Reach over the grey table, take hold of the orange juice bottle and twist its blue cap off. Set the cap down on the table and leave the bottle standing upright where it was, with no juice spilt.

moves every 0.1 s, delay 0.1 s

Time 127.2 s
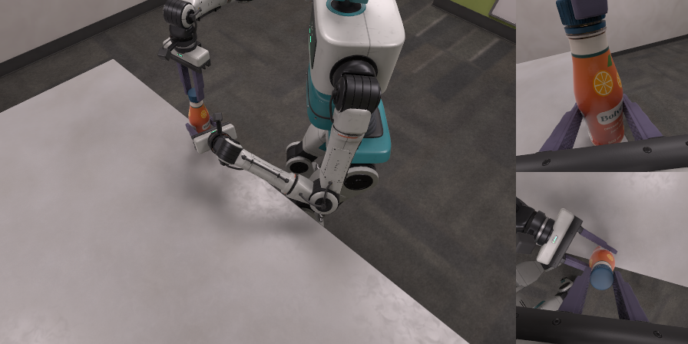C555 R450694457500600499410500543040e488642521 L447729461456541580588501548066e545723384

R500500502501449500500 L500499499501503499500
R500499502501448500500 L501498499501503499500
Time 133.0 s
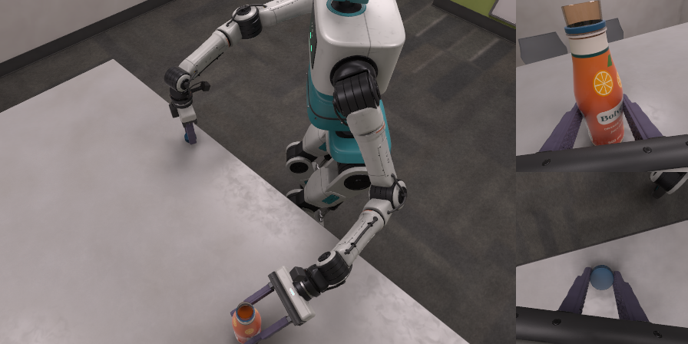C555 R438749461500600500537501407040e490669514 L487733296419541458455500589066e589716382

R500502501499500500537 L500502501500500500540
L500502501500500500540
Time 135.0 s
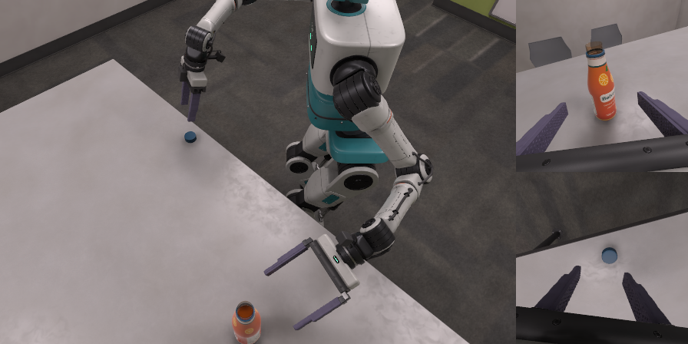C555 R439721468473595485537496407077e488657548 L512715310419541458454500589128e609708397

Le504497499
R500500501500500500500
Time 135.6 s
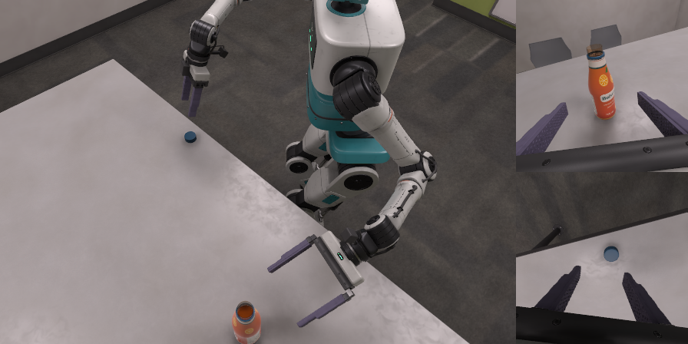C555 R440719469471594484537496407077e489657549 L513714310419541458454500589128e610707397

hold
hold
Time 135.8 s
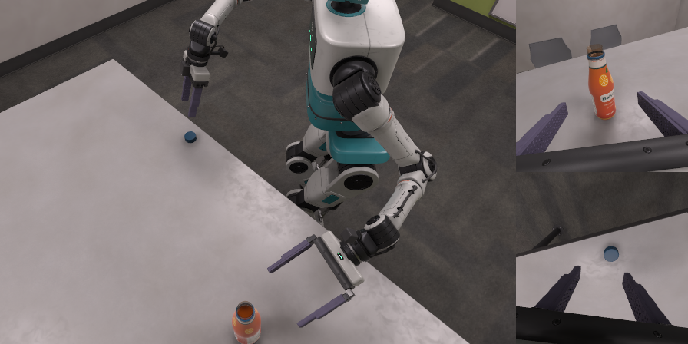C555 R440719469471595484537496407077e489657549 L513714310419541458455500589128e610707397

hold
hold
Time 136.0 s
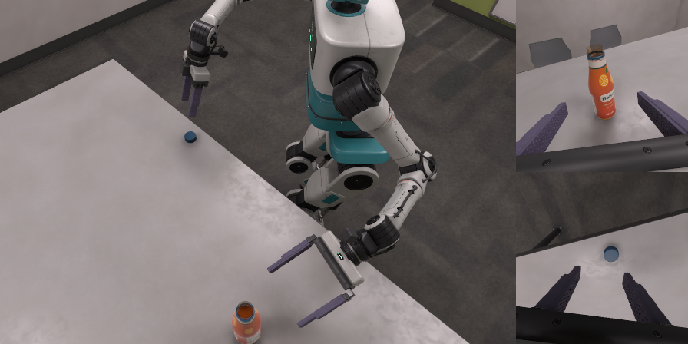C555 R440719469471595484537496407077e489657549 L513714310419541458455500589128e610707397

hold
hold
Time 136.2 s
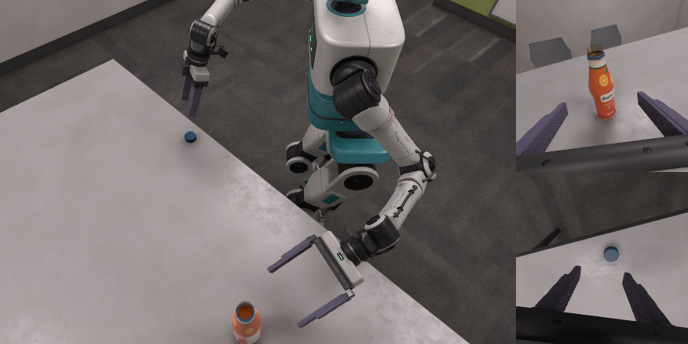C555 R440719469471595484537496407077e489657549 L513714310419541458455500589128e610707397

done
